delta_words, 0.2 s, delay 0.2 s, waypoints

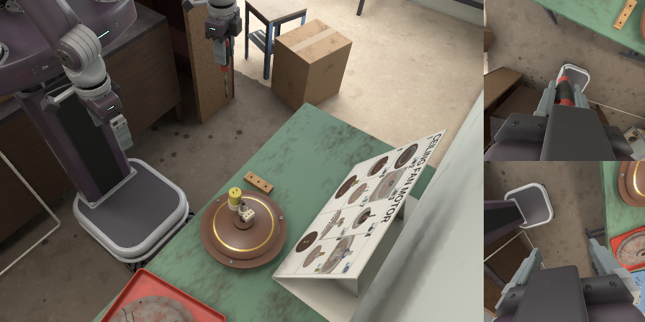R -293 622 552, 0 100 0, 71 0 -70, 94. L -47 613 813, 1 100 0, -46 0 -89, 33. Base. Camera 865, 0 80 60, 100 0 0

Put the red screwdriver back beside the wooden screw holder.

R right 5 down 2 near 5 cw 1 L right 5 down 2 near 5 tipaway 0 close 10 B498500500
